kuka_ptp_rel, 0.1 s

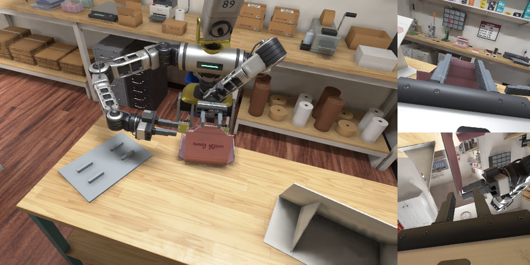R joints 81 53 -88 89 -7 57 87, 476 -92 169, -5 100 -7, -100 -5 0, 34. L joints 127 0 -133 127 -157 107 -37, 475 36 215, 99 4 15, 4 -100 1, 47. Torso joints 348. Base. Camera 1106 27 750, -73 -4 -68, -11 99 7

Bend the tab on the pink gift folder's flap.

R: PTP_REL {A1 -0.09, A2 -1.94, A3 0.26, A4 -0.18, A5 0.30, A6 -1.67, A7 0.12}
L: GRIP(42.0)
